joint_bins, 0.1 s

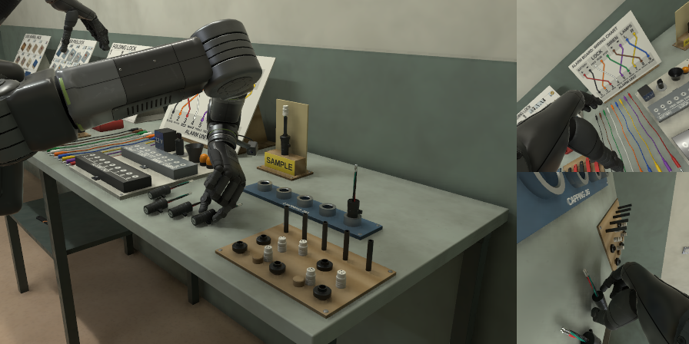R joints 116 24 -127 90 -65 111 -43, 405 -225 818, -61 4 -79, -7 -100 0, 18, tips 15 23 124, 15 70 126, 7 43 74, -10 40 66, -22 40 59. L joints 115 71 -58 109 87 -103 35, 438 362 1104, 0 0 -100, -100 0 0, 96, tips 15 12 123, 21 -106 124, 4 -106 125, -13 -107 122, -28 -104 102. Torso joints 181. Base. Camera -113 -926 1197, 64 70 -32, 74 -68 0

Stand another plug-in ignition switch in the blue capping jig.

128 128 128 128 128 128 128 41 128 131 128 128 125 128 128 128 128 128 128 128 128 128 128 128 128 128 128 128 128 128 255 128 128 128 128 128 128 128 128 128 128 128 128 128 128 128 128 128 128 128
